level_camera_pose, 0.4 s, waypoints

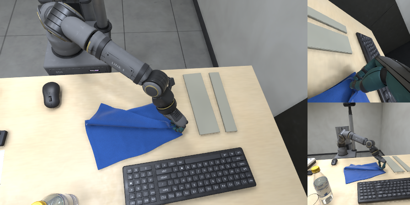R 129 653 234, 0 100 0, 76 0 -65, 0, tips 13 30 106, 15 44 106, 3 42 105. Camera 1537, 7 89 45, 100 -7 0
R532663308500600500576500435000t500500500i500500500m500500500

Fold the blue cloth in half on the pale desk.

R533664308500600500577500436000t501510496i502496498m500503499
